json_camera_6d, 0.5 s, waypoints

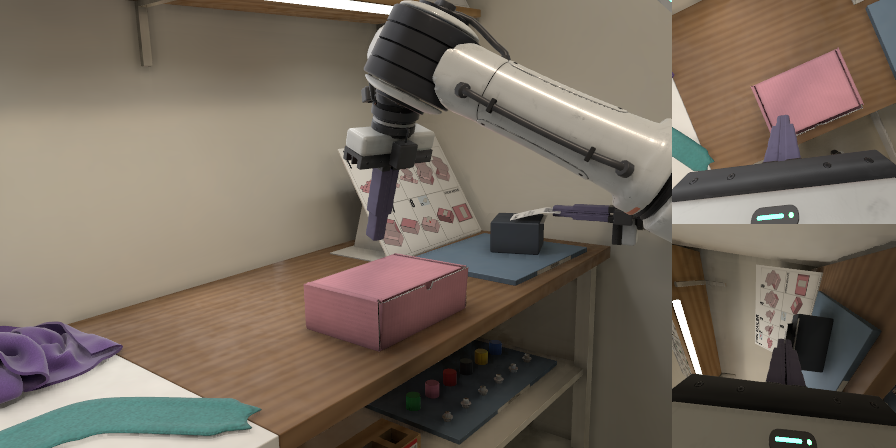R 517 -31 1414, -86 -7 51, 3 98 19, 0. L 63 10 961, -12 89 44, 85 -14 51, 0. Base. Camera 380, -4 -98 -20
{"right": {"position": [0.517, -0.031, 1.414], "rotation": [0.514, -0.184, 0.838, 0.034, 0.980, 0.194], "gripper": 0.000}, "left": {"position": [0.063, 0.010, 0.961], "rotation": [-0.513, -0.437, 0.739, 0.850, -0.141, 0.507], "gripper": 0.000}, "base": [0.000, 0.000, 0.000]}

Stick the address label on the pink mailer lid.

{"right": {"position": [0.517, -0.031, 1.414], "rotation": [0.515, -0.183, 0.837, 0.033, 0.981, 0.193], "gripper": 0.000}, "left": {"position": [0.063, 0.010, 0.961], "rotation": [-0.513, -0.437, 0.739, 0.850, -0.141, 0.507], "gripper": 0.000}, "base": [0.000, 0.000, 0.000]}
